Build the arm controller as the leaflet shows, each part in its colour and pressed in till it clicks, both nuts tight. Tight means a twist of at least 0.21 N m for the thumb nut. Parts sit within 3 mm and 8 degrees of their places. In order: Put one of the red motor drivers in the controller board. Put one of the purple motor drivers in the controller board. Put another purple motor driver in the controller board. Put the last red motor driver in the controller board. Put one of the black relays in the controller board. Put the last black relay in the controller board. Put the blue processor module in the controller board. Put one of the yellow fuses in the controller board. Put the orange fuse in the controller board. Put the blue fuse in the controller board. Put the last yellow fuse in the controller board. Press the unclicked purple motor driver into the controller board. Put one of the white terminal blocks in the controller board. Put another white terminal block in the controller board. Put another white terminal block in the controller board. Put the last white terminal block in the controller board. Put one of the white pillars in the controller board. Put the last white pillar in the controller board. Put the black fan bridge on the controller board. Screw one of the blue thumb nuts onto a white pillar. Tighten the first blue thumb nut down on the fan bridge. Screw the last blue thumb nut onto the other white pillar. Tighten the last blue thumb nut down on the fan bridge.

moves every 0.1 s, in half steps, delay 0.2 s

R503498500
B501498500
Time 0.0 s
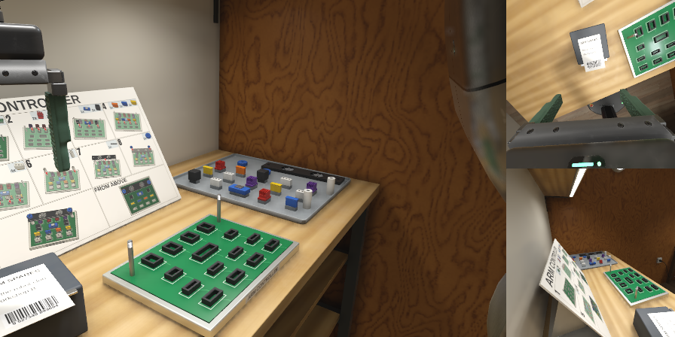C518 R443533328500600500581500559110e507426282

B503493500
B507485501
R503500503 B510477501
B514469502
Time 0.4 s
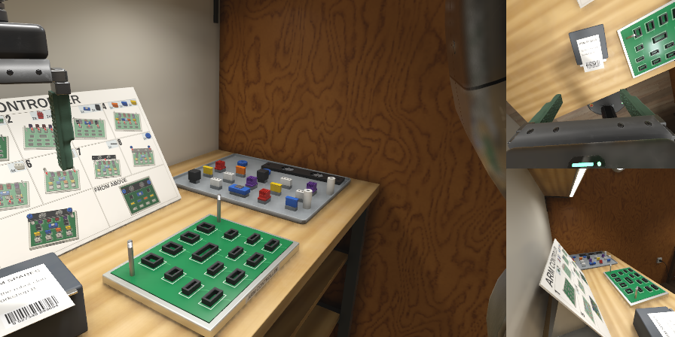C518 R444532331500600500580500559110e508426285

B517463502
B519457502
B521451502
B524446503
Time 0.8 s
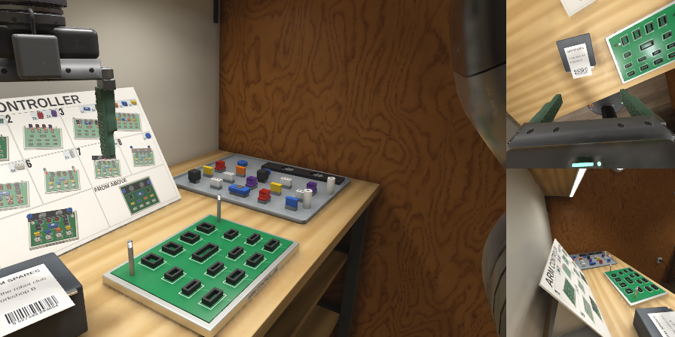C518 R452533345500600500580500560110e516426299

B526442503
B528439503
B529436503
B529434503
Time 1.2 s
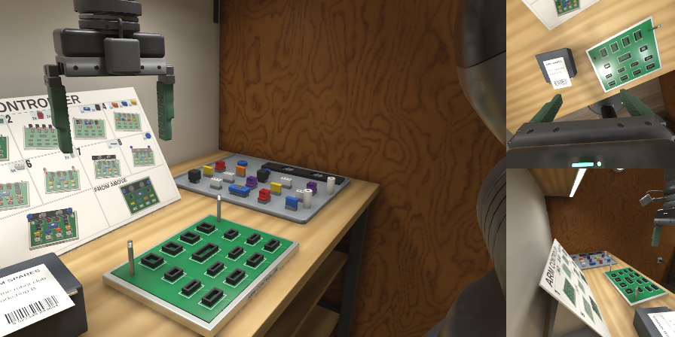C518 R464533367500600500580500560110e529426322

B529434503
B529434503
B529435503
B528437503
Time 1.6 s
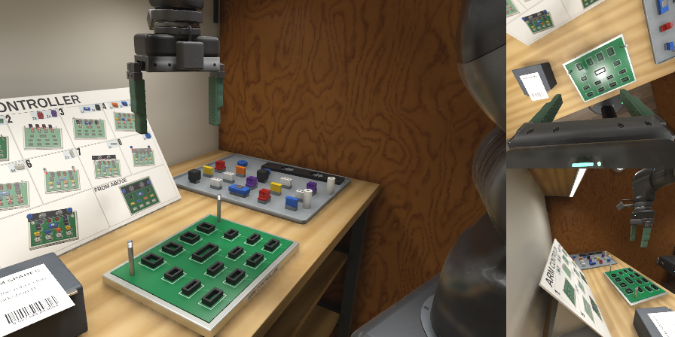C518 R478533394500600500579500561110e543426349

B527441503
B525445503
B523449502
B520454502
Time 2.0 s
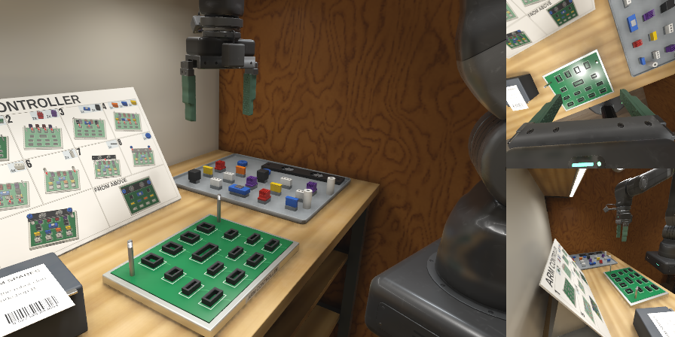C518 R491533418500600500579500562110e556426373

B518460502
B515467502
B512474501
B508481501
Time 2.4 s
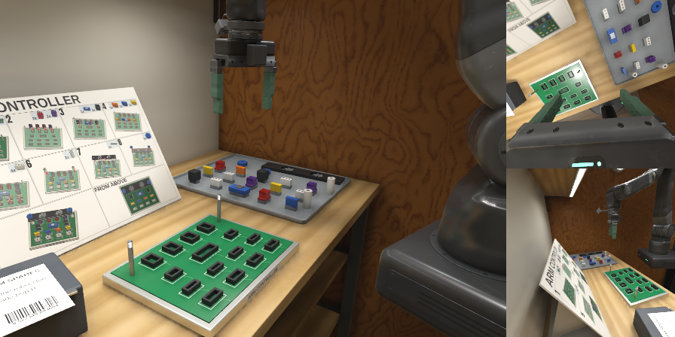C518 R500533434500600500578500562110e565426390

B505489500
hold
hold
hold
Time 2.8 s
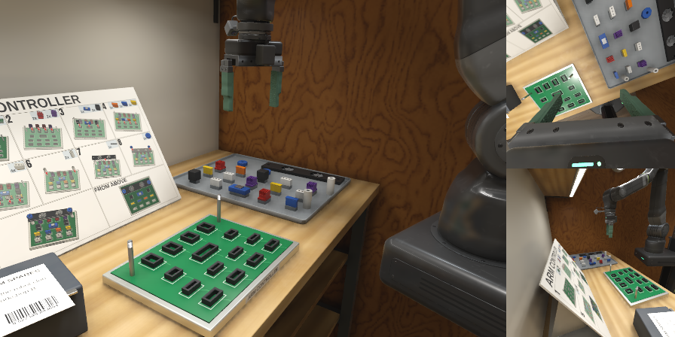C518 R502532439500600500578500562110e568426395

hold
hold
R496512518500508500460
R490526540500518500460
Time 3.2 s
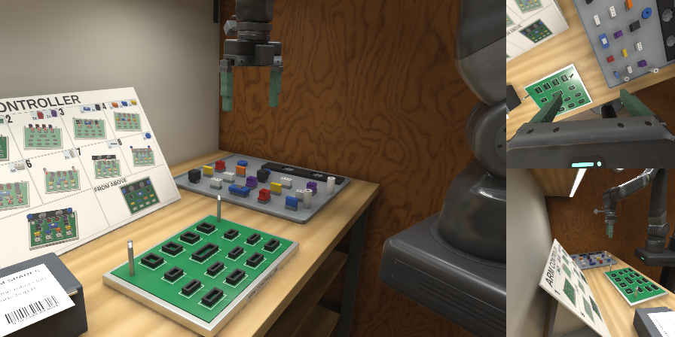C518 R502533439500600500578500562110e568426395

R483540561500528500460
R481546573500534500500
R481550578501536501460
R481552578501536501464
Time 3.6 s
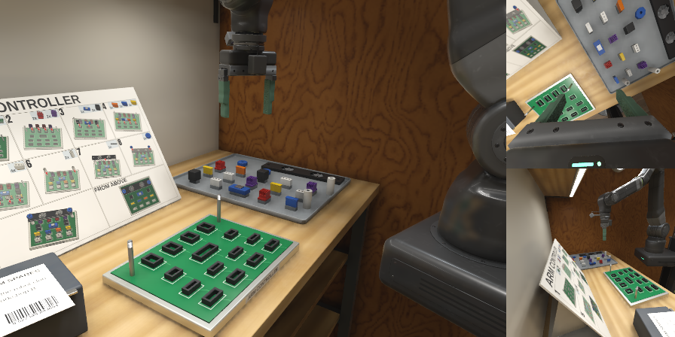C518 R498542453501600499590500544070e559430403

R481550578501536501500
R481550578501536501500
R480550577501536501500
R480550577500536500500
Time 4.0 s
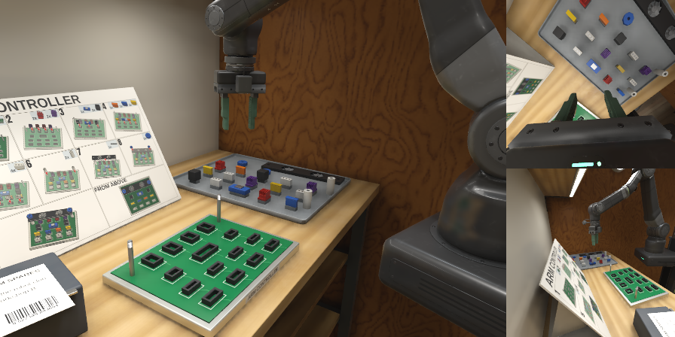C518 R494551468500600500598500521038e548439415

R480550577500536500500
R480550580501536501500
R481550578501536501500
R481550578501536501500
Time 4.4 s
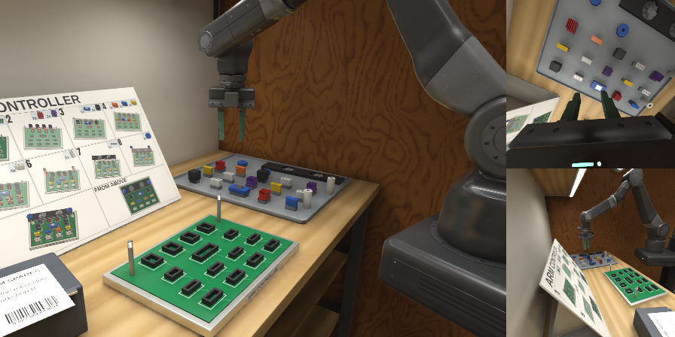C518 R489563484500600499600500495038e539451427

R480552577503536500500
R480552577503536500500
R480550577501536501500
R481546576501534501500
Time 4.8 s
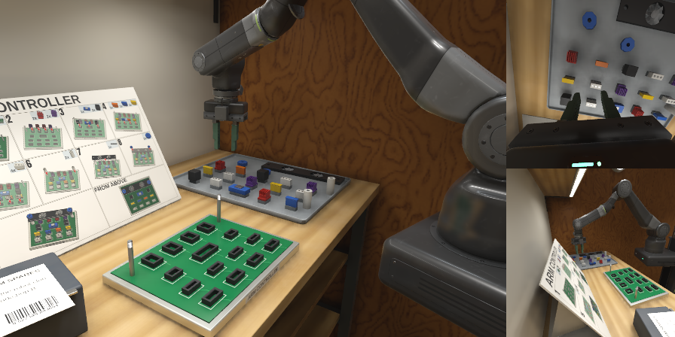C518 R484574501501600500595499468038e532465439

R485538560501528501500
R490528543501520501500
R495514523501510501500
hold
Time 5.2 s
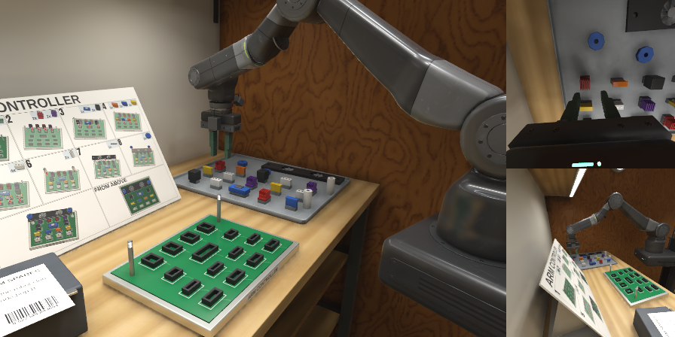C518 R481583515500600500586500449038e528479448

hold
R501496499500500500500
R501498499
hold
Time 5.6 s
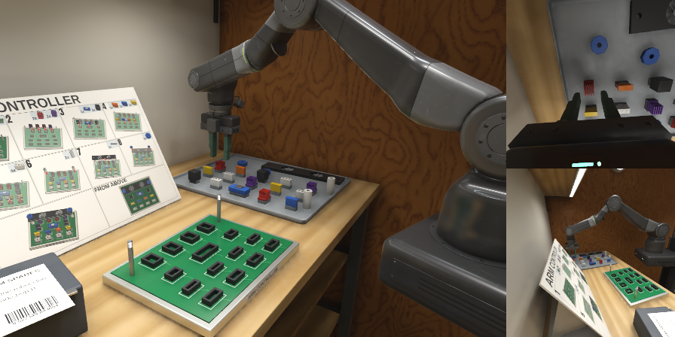C518 R481583516500600500585500448038e528481449

hold
hold
R501496499
hold
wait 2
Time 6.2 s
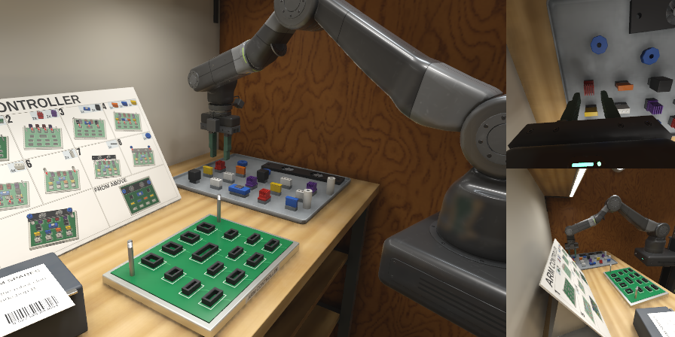C518 R481583516500600500585500448038e528481449

R503516503
R503532508
R503542508
R503538503
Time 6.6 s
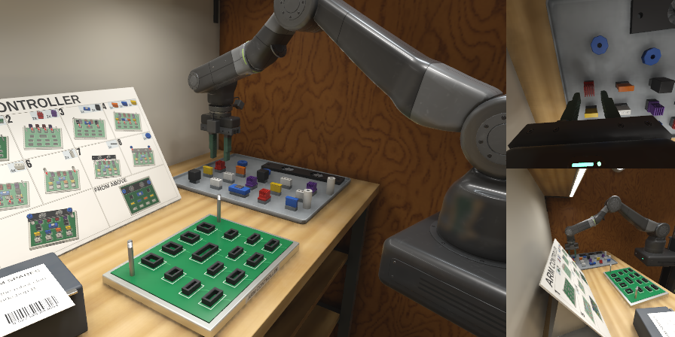C518 R481587517500600500585500448038e528483450

R501522499
hold
hold
R503498500500500500462
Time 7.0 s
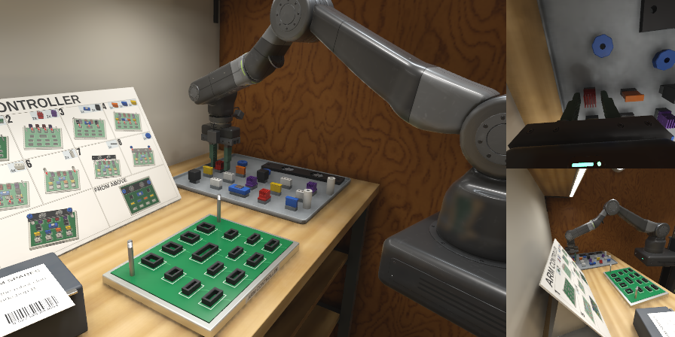C518 R481592517500600500585500448038e527486451

R503498500
hold
hold
hold
hold
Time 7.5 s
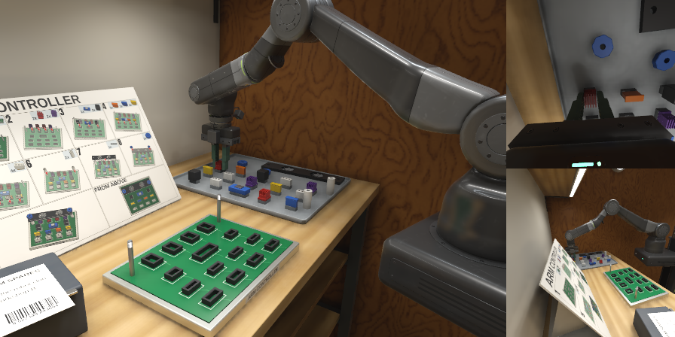C518 R481592517500600500585500448021e527486451

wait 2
R501484499
R501468496
R501450490
R499444477500496500500
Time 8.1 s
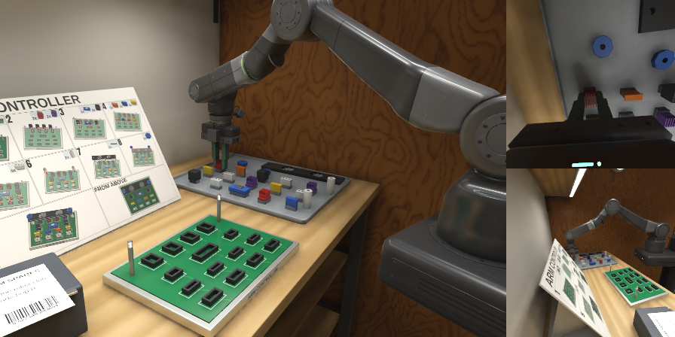C518 R481589517500600500585500448021e527484450

R497450451500484500500
R494468425500470500500
R492482407500464500500
R491490398500462500500
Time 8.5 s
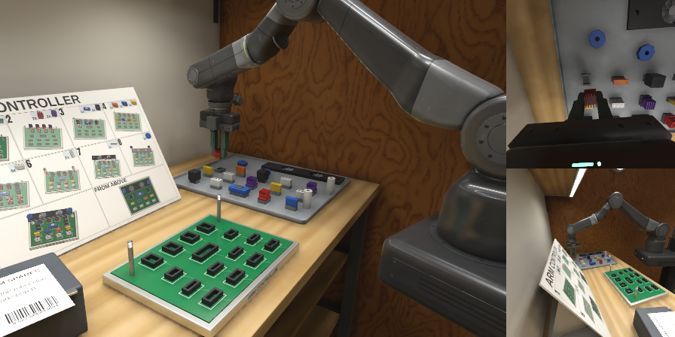C518 R480579505500600500592500461021e529474443

R493494394500462500500
R493494394499462499500
R491494396499462499500
R491494396500462500500
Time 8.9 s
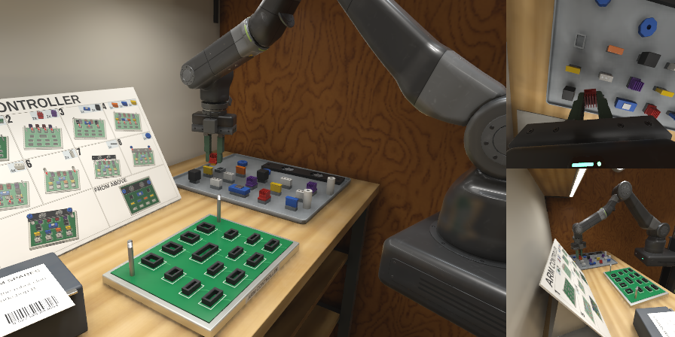C518 R478578485500600501599500485021e528463431

R493494394499462501500
R493494397499462501500
R493494397499462499500
R491496396499462499500
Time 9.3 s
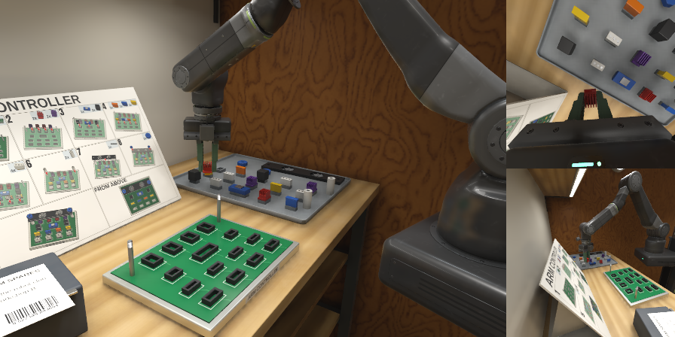C518 R476577461500600500599500517021e528455418

R491494396500462500500
R493494397500462500500
R494494395499462501500
R491494396499462501500
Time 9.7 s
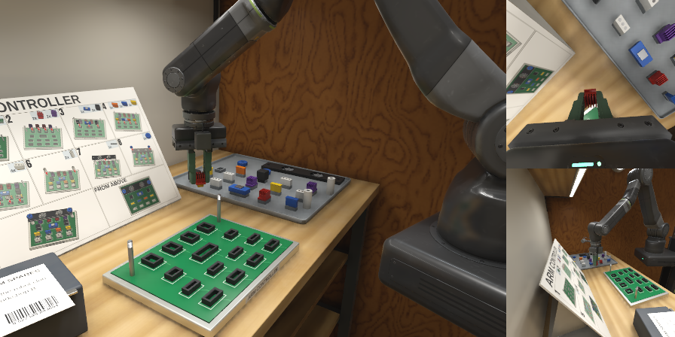C518 R474576438500600501590499544021e528451406

R493494397500462500500
R494494395499462499500
R494494395497462500500
R493496397499462501500
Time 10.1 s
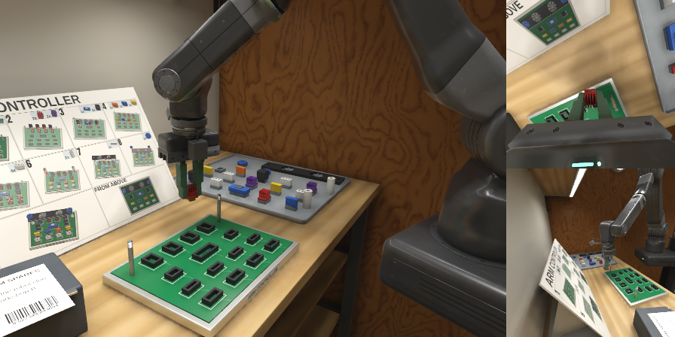C518 R472575416500600500574500567021e528448393

R493500403500462500500
R495510412500464500500
R497528442500478500500
R499540472499492501500
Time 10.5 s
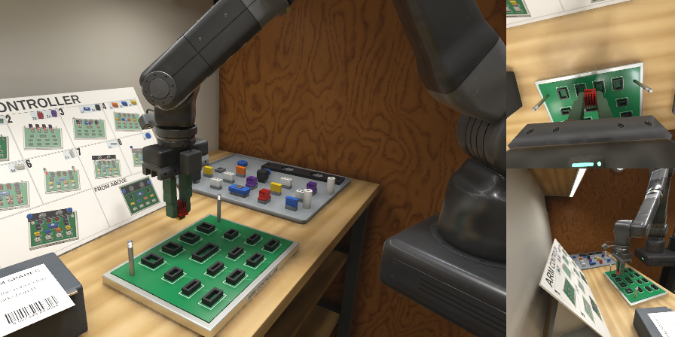C518 R470576398500600501555499583021e528447382

R500530492
hold
R503498500500500500500
hold
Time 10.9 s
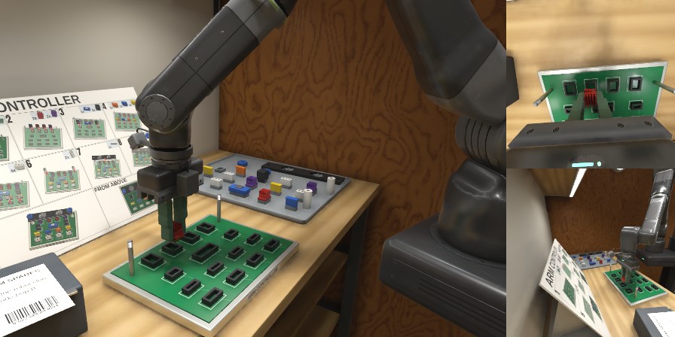C518 R470582394500600500552500585021e525450380

R500500500
R497510506
R496520510
R497524509
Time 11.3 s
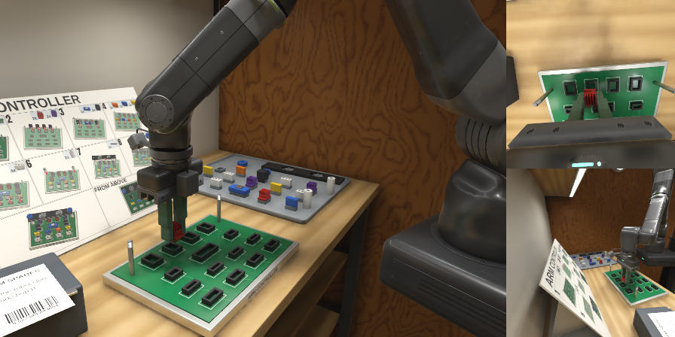C518 R469583395500600500552500585021e524451380

R500522503
R503520500
R504522498
hold
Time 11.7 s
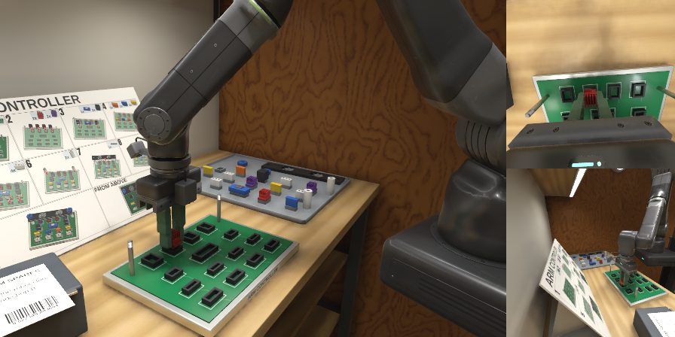C518 R469587396500600500552500585021e521453381

hold
R503506500
R503502500
R503498500
R503494500
hold
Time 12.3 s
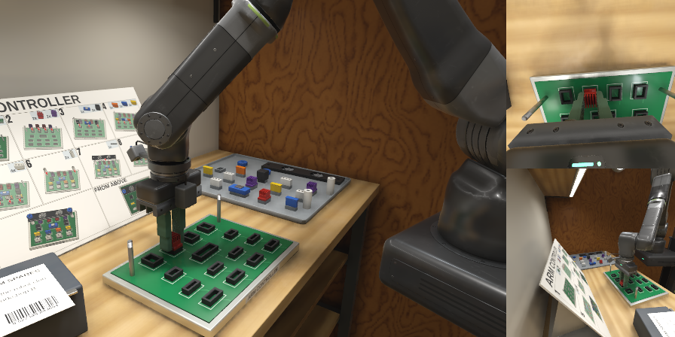C518 R469588396500600500552500585021e521454381

hold
R504494498500500500513
hold
hold
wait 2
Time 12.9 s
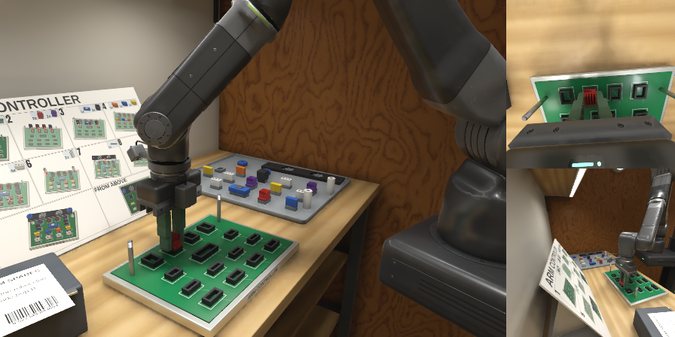C518 R469588396500600500552500585034e521454380

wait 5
R501500501
R503500503
hold
R503498500
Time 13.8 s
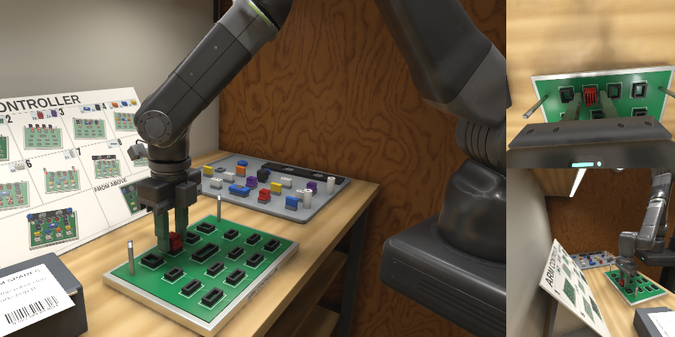C518 R469588396500600500552500585034e521454381

hold
R503494500
R503478500
R506458503500498500500
R519446512500492500500
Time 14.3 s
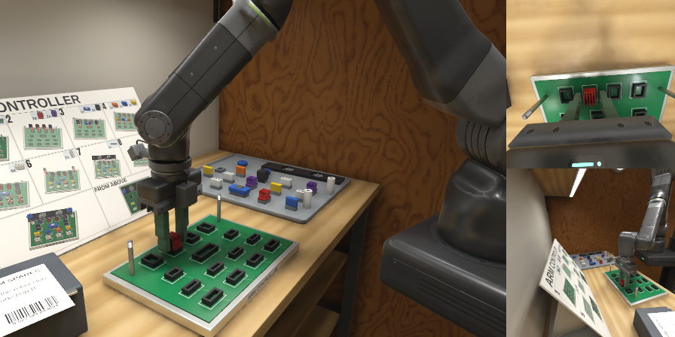C518 R469587396500600500552500585034e522453381

R536446526500486500504
R553464540500476500500
R568486550500468500500
R575500557500464500500
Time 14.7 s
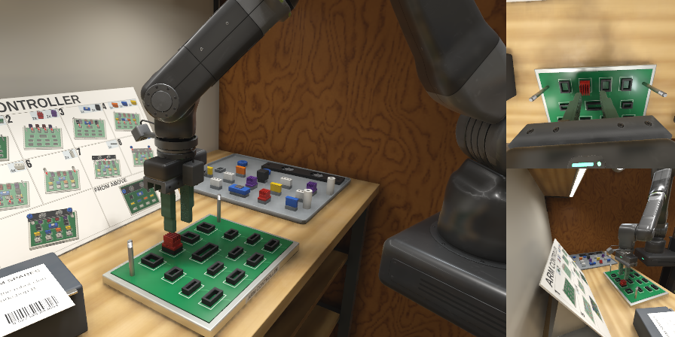C518 R476576401500600500543500590034e531445384

R577502559500464500500
R578502557500464500500
R577502556500464500500
R574502559501464499500
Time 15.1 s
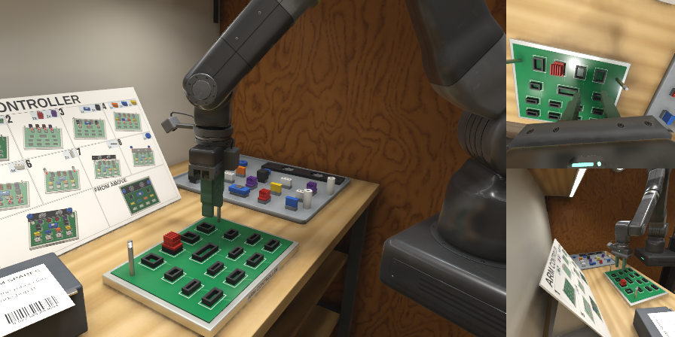C518 R489576412500600500521500598038e537440391

R573500563501464499500
R573502563501464499500
R570502563501464501500
R566502565501462501500
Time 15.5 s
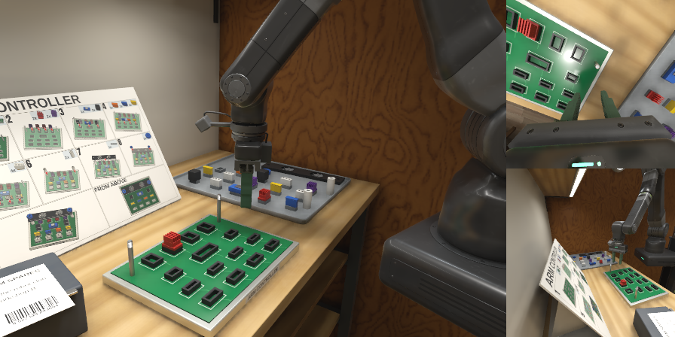C518 R505577424500600499494501600038e543438399

R563502568501462499500
R560502568501464499500
R557502568500464500500
R556502569500464500500
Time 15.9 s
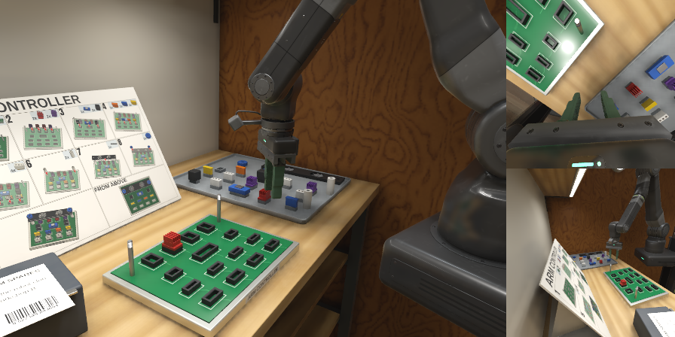C518 R518578438500600500467500594038e548437408

R553502572501464499500
R550502572503464500500
R550502572503464500500
R550502572501464499500
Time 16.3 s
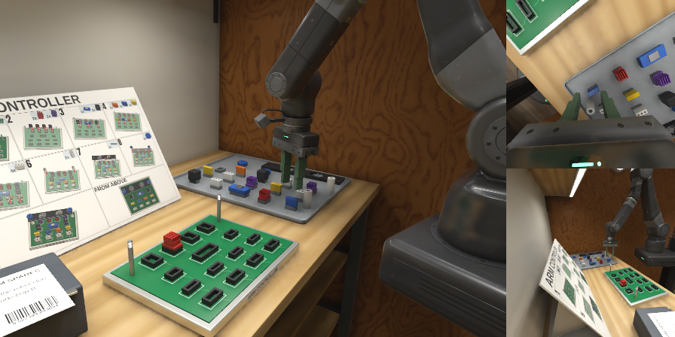C518 R530578454500600499443500582038e553438418

R549500574501464499500
R547502572500464500500
R544506567500466500500
R532518547501476499500
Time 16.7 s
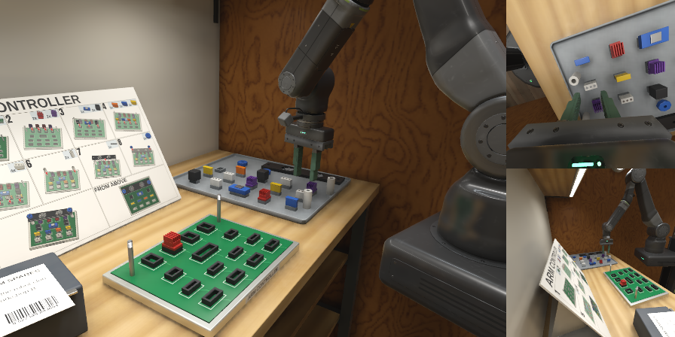C518 R540579469500600499424500565038e558440429

R516528524503488500500
R504522507
R503508500
hold
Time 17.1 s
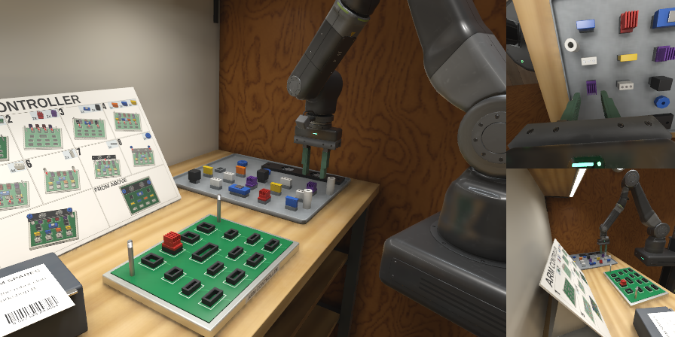C518 R545584478500600500415500552038e558444435

R501498499500500500500
hold
hold
hold
hold
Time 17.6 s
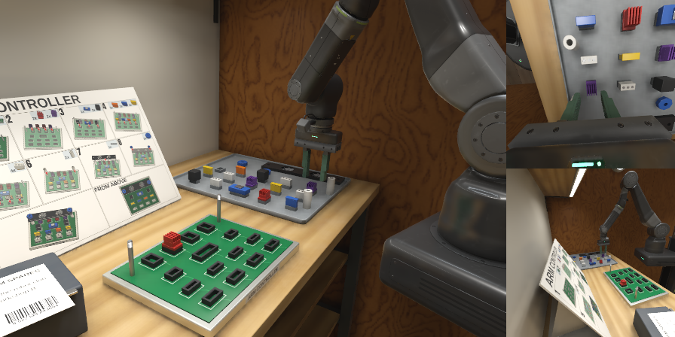C518 R546584478500600500415500552038e558444436

R500498497
R498498496
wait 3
R500516500
R500532500500498500500
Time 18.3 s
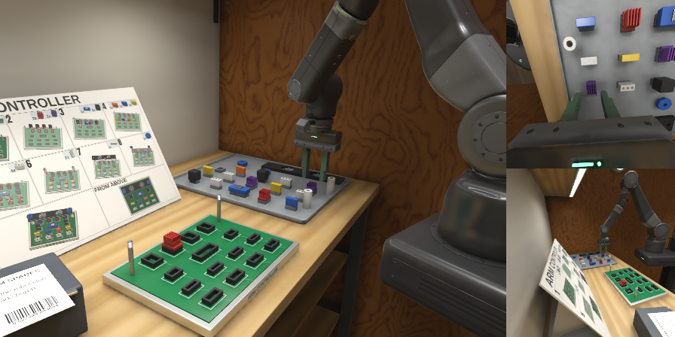C518 R545584478500600500415500552038e558444435

R499538499
R499532499
R500518497
R501506499
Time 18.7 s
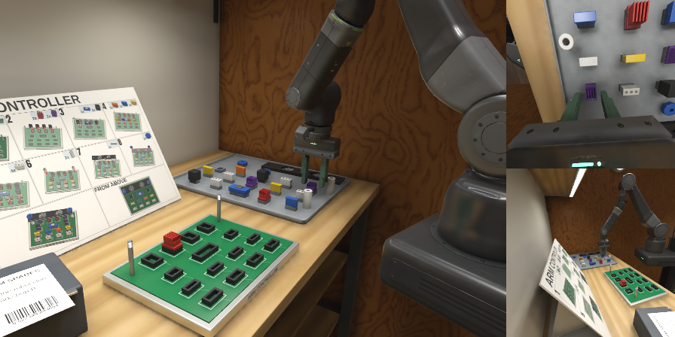C518 R545590478500600499414500552038e554448440

hold
R501498499500500500462
R501498499
hold
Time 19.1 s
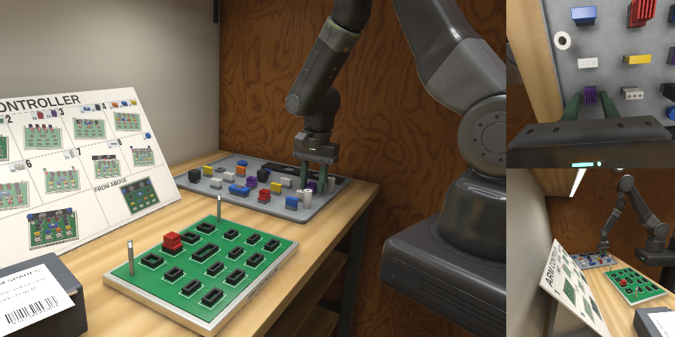C518 R545592478500600500414500552038e554449440

hold
hold
hold
hold
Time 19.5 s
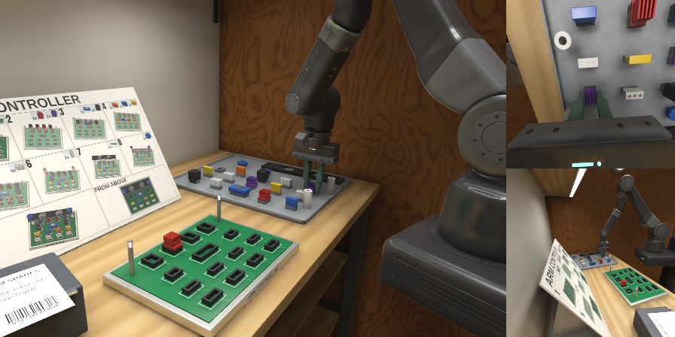C518 R545592478500600500414500552021e554449440

hold
R501486499
R500470497
R497452492
R492442485500502500500
R484448474500514500500
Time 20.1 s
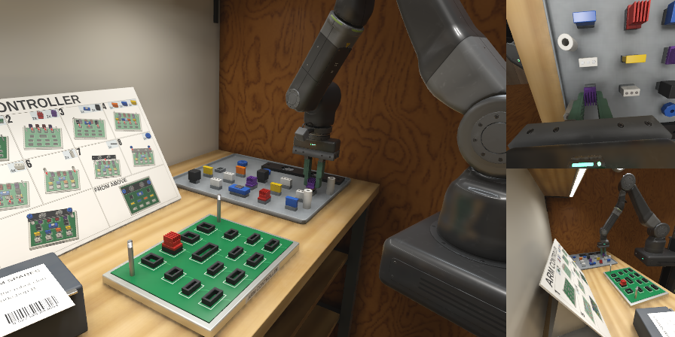C518 R544584477500600500415500552021e556445436

R475462460500528500500
R469476449500536500500
R464484442500538500500
R464486439500538500500
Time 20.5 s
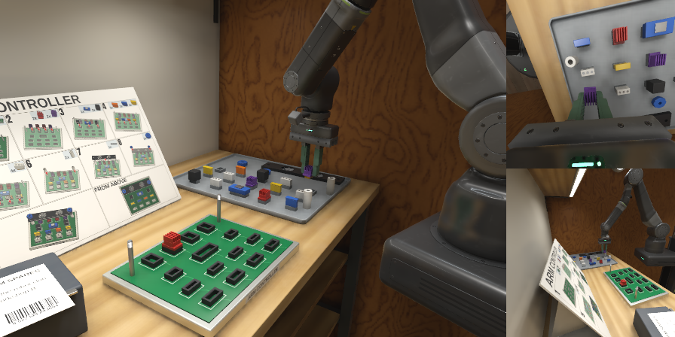C518 R540578470500600500425500566021e558439427

R461486439500538500500
R461486439499538501500
R462488442499536501500
R460488443499536501500
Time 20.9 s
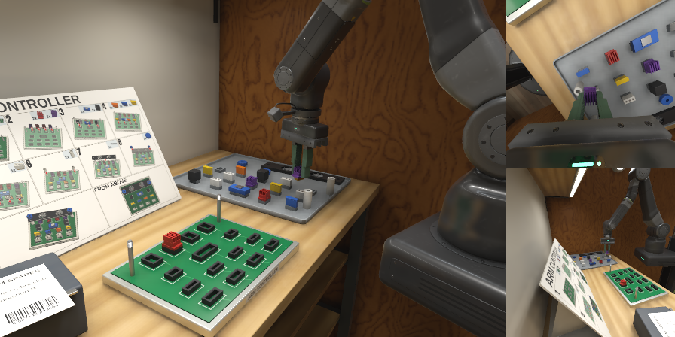C518 R531575457500600500446500584021e555436417

R457488443499538501500
R455486446500538500500
R452486449500538500500
R448486448499538501500
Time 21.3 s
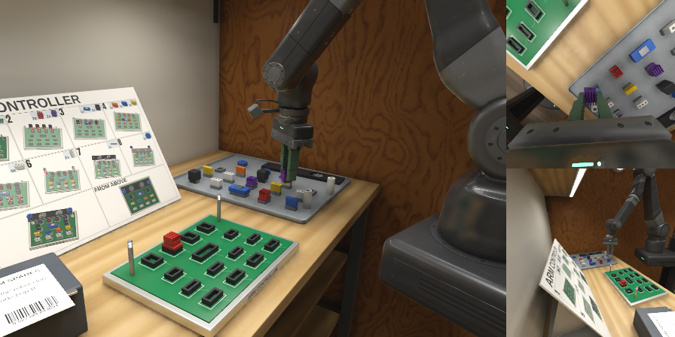C518 R521572444500600501474499597021e553434409

R445486448499538501500
R442486451499538501500
R439488454499538501500
R437488457499538501500
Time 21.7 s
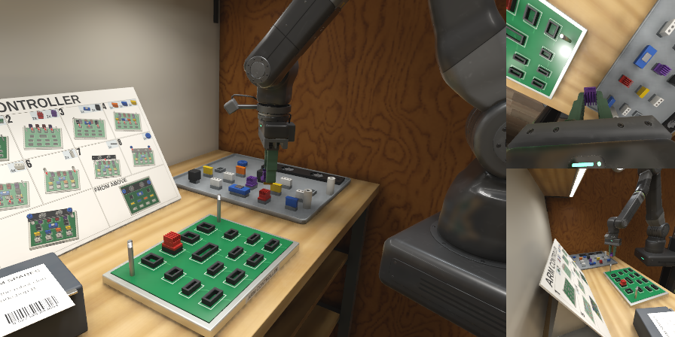C518 R510570435500600500499500600021e550434401

R437486457500536500500
R437488457500536500500
R438490458499538501500
R444498463499538501500
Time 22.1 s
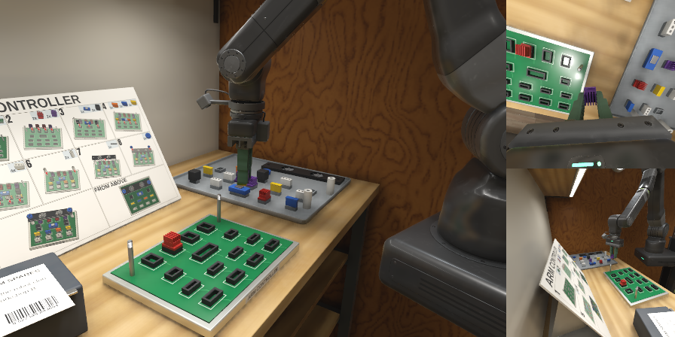C518 R496567425500600501526499597021e545436396

R451510467499536501500
R457538470500526500500
R463560476500516500500
R478566485499508501500
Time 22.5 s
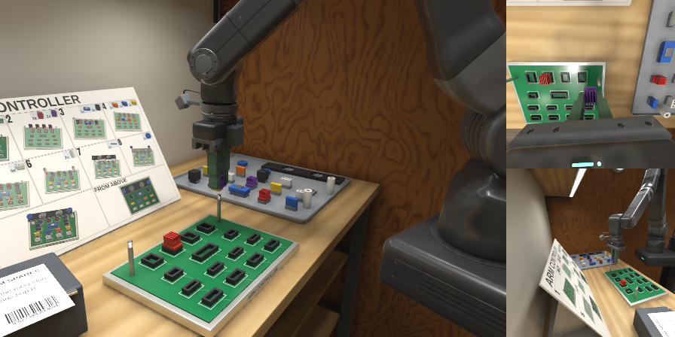C518 R485570418500600500549500587021e538440392

R494556495
R503530500
R503508500
R503498500
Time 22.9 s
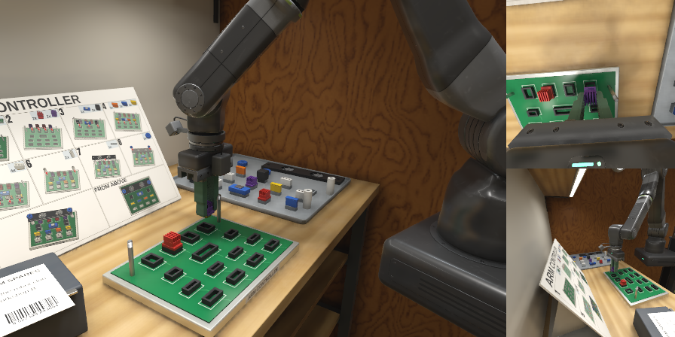C518 R482582416500600500552500585021e529447393

hold
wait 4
R504498501
hold
hold
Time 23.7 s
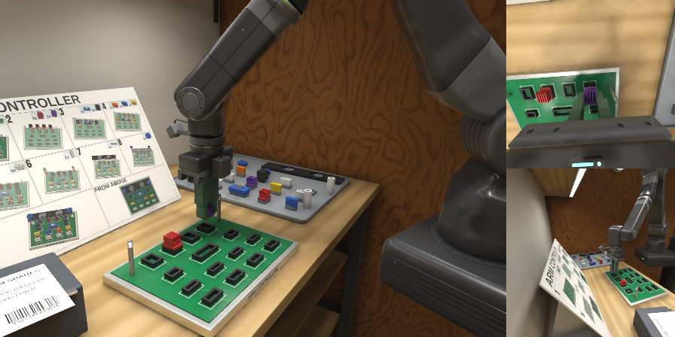C518 R482582416500600500552500585021e529447393

hold
R497512500
R494524500500502500500
R497526500
